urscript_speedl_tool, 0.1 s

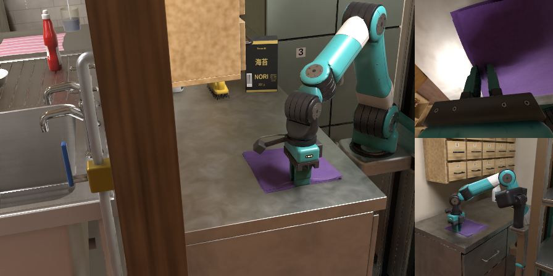R 193 675 1084, 0 100 0, -22 0 98, 17. Camera 690, -2 46 89, 100 5 0

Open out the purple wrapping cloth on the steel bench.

speedl(in_tool([0.000, 0.021, -0.001, 0.00, 0.00, 0.00]), a=5)
rq_move(226)
